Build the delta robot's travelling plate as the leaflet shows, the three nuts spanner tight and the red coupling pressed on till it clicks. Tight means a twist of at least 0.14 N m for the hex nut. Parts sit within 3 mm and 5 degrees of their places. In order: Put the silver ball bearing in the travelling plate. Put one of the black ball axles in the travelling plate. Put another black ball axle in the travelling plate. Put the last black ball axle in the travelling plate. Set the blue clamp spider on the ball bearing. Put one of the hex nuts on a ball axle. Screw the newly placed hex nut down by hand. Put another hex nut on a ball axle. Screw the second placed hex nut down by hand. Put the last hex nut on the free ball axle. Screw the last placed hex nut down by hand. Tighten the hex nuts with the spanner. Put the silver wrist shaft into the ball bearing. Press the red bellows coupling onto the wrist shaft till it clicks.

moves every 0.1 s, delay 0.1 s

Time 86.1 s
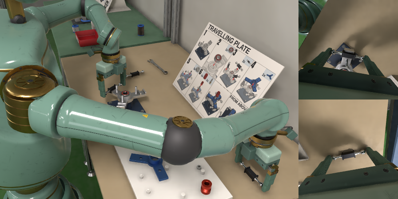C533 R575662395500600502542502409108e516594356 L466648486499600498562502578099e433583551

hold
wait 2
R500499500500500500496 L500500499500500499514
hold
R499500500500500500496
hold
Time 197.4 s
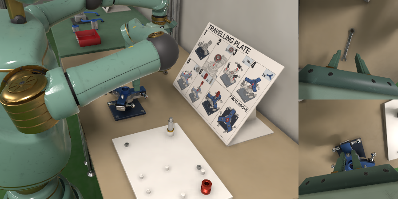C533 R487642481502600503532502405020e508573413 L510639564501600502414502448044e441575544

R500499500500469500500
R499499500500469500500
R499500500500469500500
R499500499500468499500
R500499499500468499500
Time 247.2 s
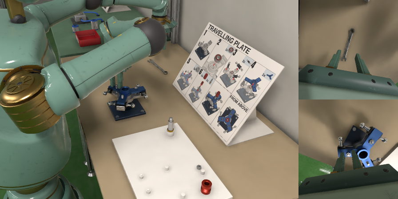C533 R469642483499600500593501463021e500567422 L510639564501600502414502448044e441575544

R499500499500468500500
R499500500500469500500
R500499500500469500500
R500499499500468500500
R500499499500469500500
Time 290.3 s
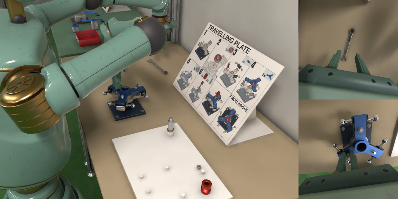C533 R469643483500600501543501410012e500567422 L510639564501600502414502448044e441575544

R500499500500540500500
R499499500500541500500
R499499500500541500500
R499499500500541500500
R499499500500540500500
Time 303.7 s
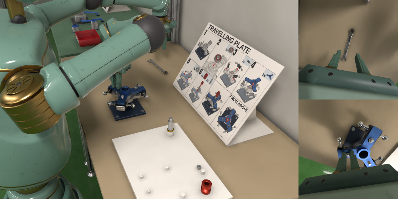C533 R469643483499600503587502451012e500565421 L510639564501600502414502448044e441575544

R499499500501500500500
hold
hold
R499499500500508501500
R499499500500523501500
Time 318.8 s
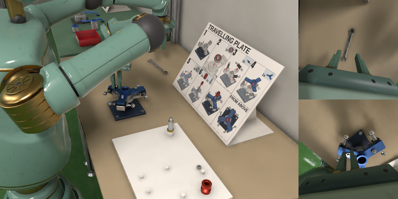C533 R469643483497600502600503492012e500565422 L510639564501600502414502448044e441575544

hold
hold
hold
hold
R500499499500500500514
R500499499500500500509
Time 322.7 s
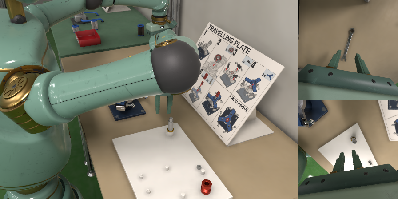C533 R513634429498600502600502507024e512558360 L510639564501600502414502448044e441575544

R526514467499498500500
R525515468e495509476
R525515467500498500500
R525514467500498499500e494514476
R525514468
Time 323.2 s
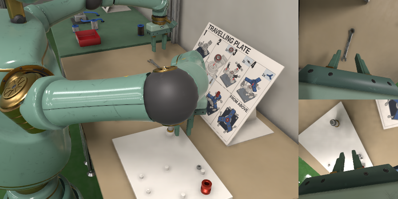C533 R527641412498600502599502510024e509563346 L510639564501600502414502448044e441575544

R521516473499499499500e497516484
R517517479e498519487 Le500499499
R510520487500499500500
R505521493
R501518498
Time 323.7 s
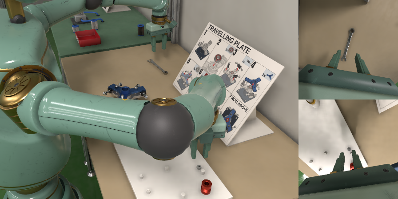C533 R537650399498600501599501512024e508572337 L510639564501600502414502448044e441575544

R499513500
R499506500
hold
hold
R499500500
hold
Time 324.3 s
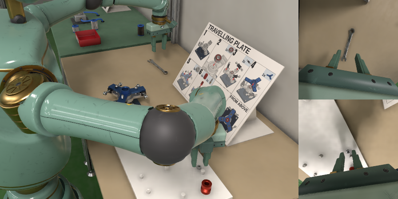C533 R538656398499600501599501513024e509575338 L510639564501600502414502448044e441575544

R499501500500501500500
R500504500
R500507499500502500500
R499508499500503500500
R499506500
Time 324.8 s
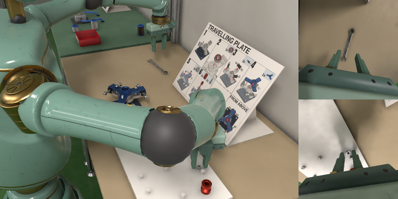C533 R538659398498600501599501510024e509576338 L510639564501600502414502448044e441575544

R500504500500501500500
R500503500500501500500
hold
R499500500
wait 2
R499500500500500500495
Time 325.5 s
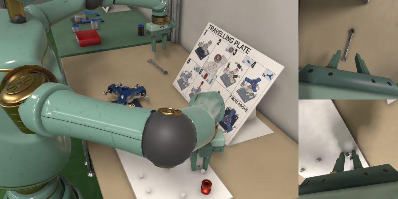C533 R538660398499600501600501508023e509577339 L510639564501600502414502448044e441575544

hold
R500500500500500500495
hold
R500500500500500500496
hold
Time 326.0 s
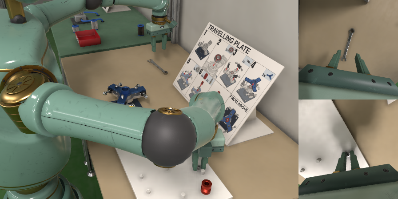C533 R538660398498600501600502508014e509577339 L510639564501600502414502448044e441575544

hold
hold
R500500500500500499497
R500500500500500499505
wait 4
R499493500
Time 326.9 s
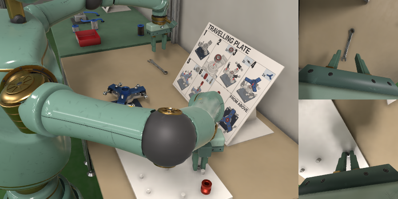C533 R538660398499600501600501508012e509577339 L510639564501600502414502448044e441575544

R499485500
R498476500
R496470502
R491468509
R486470517500500501500
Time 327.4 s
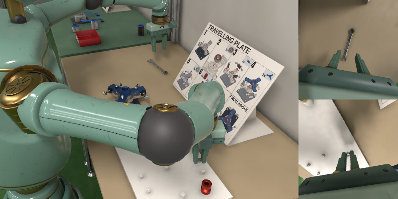C533 R537651399499600501600500508012e508573337 L510639564501600502414502448044e441575544

R481473523
R477476526
R475478527
R474481528
R473488530500499501500
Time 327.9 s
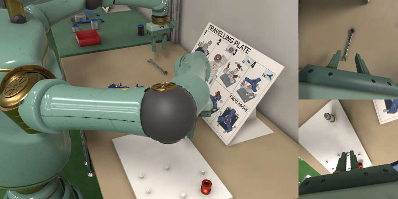C533 R526637412499600501600501508012e510565345 L510639564501600502414502448044e441575544

R471494532e508492527
R471498532
R471499531
R471500531501500500500
R471500532
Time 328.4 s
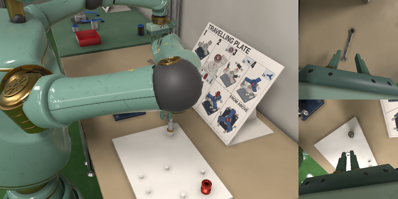C533 R512634427498600500600502509012e513562357 L510639564501600502414502448044e441575544

R471499532
R471499532
R471499532
R471500532
R470500532
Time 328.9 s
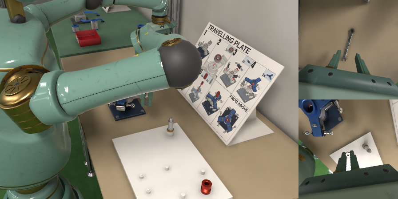C533 R497634444499600501600501509012e515562377 L510639564501600502414502448044e441575544

R470500531e494498538
R472501529
R475502526
R480505521
R484507517
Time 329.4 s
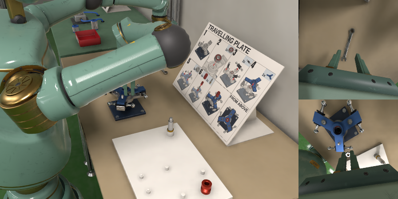C533 R482635460498600501600501509012e512562397 L510639564501600502414502448044e441575544

R488507512
R491506508
R495504504
hold
hold
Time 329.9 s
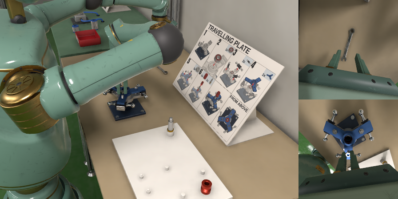C533 R476638466498600501600502509012e509564405 L510639564501600502414502448044e441575544

hold
R500501499
hold
R501501498
R501501498
R500501499
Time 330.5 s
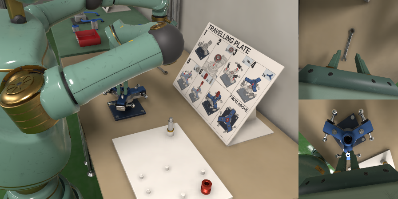C533 R477639466498600501600502509012e510565405 L510639564501600502414502448044e441575544

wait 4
R499500499
hold
R499501500
R499501500
hold
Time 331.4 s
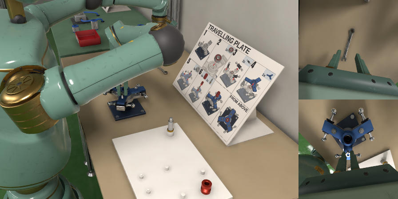C533 R477639466498600501600502509012e510565405 L510639564501600502414502448044e441575544

R500501499
hold
R500501499
R499501500
R499501500
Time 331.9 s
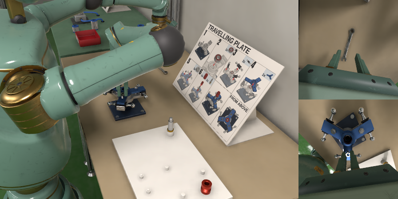C533 R477640465498600501600502509012e510566405 L510639564501600502414502448044e441575544

R500502500
hold
R499501499
R499501500
R500501500
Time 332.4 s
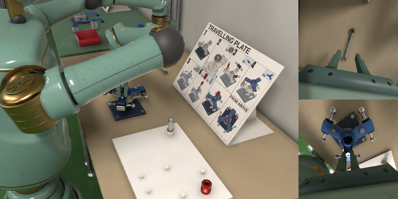C533 R477641466498600501600502509012e510566405 L510639564501600502414502448044e441575544

R500501500
hold
R500501500
hold
R500501499
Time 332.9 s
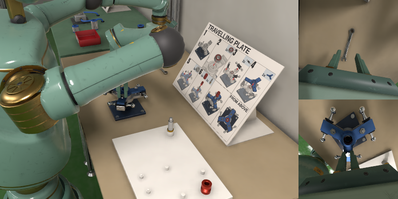C533 R477642466498600501600502509012e510567405 L510639564501600502414502448044e441575544

R500499500
hold
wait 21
R500499500500503500500
R500500500500509500500
R500500500500514500500
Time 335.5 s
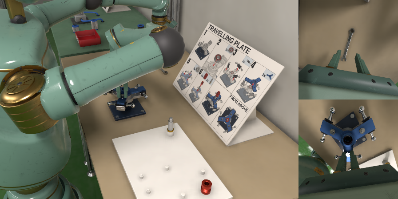C533 R477642466498600501600502506012e510567405 L510639564501600502414502448044e441575544

R500499500500516500500
R500499500500516500500
R500499500500515500500
R500499500500516500500
R500499500500516500500
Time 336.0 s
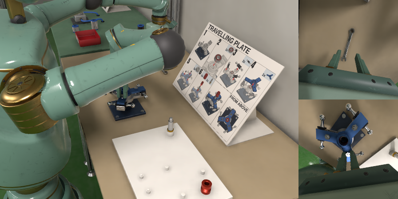C533 R476642466498600502597502477012e510568405 L510639564501600502414502448044e441575544

R500499500500516500500
R500499500500516499500
R500499500500516499500
R501499500500515500500
R501499500500516500500
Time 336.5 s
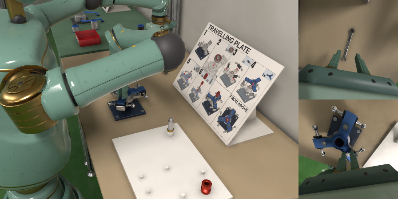C533 R476642466499600502587502450012e511569405 L510639564501600502414502448044e441575544

R501499500500516500500
R500499500500516499500
R500499500500516499500
R500499500501515500500
R500499500501515500500
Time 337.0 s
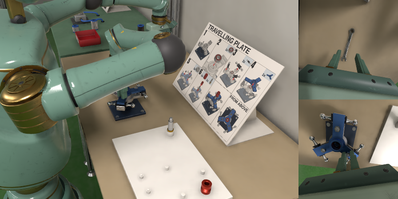C533 R476642466500600502569502427012e511570405 L510639564501600502414502448044e441575544

R500499500500513500500
hold
hold
R500499500500502499500
R500499500500514499500
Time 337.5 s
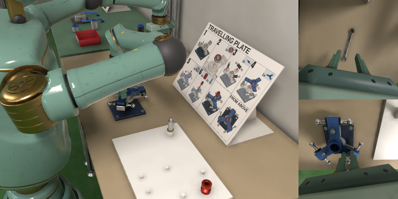C533 R476642466500600502556502417012e511572405 L510639564501600502414502448044e441575544

R500499500500528500500
R500499500500536500500
R500499500500537500500
R500499500500538500500
R500499500500538500500
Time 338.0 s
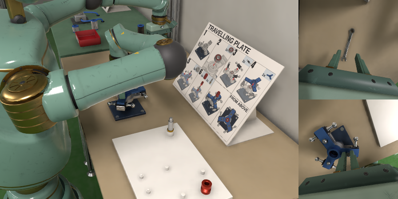C533 R475642466501600502506502400012e512574405 L510639564501600502414502448044e441575544

R500499500500538500500
R500499500500538500500
R501499500500537500500
R501499500500537500500
R501499500500538500500
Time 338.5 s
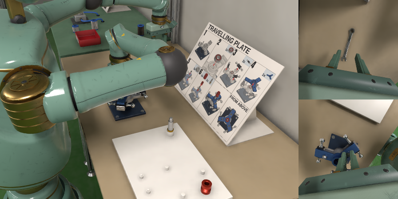C533 R476642467502600501440501420012e513579404 L510639564501600502414502448044e441575544

R501499500500538500500
R501499500500538500500
R501499500500538500500
R501499500500536500500
R501499500500524500500
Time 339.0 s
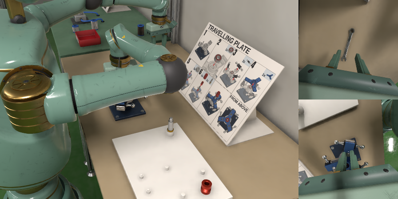C533 R476642468501600499401501483012e513586404 L510639564501600502414502448044e441575544

hold
hold
hold
R500500499500500500514
R500500499500500500509
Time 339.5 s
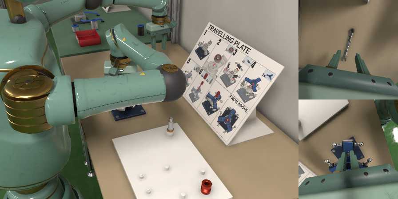C533 R476642468501600499400501492013e513590404 L510639564501600502414502448044e441575544

hold
R499499500
hold
hold
hold
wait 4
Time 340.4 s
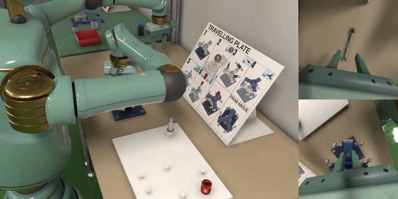C533 R476642468501600499400501492021e513591404 L510639564501600502414502448044e441575544

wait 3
R499500499500494500500
R499500499500482500500
R500499499500473500500
R500499500500469500500
R500499500500468500500
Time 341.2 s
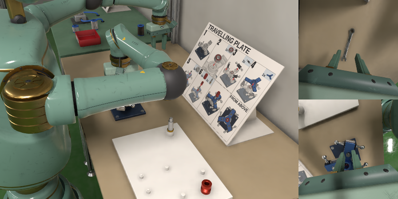C533 R476642467501600499407501464021e513589404 L510639564501600502414502448044e441575544

R499499500500468500500
R499499500500469500500
R500500499500469500500
R500500499501469500500
R499500499501468500500
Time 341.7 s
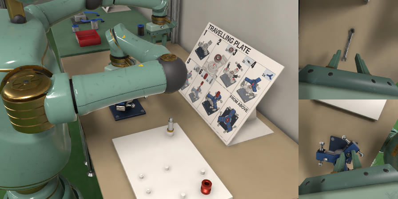C533 R476642467501600500442501418021e513584404 L510639564501600502414502448044e441575544

R499499499500469499500
R499499500500469499500
R500499500500469500500
R500499500500469500500
R500499500500469500500
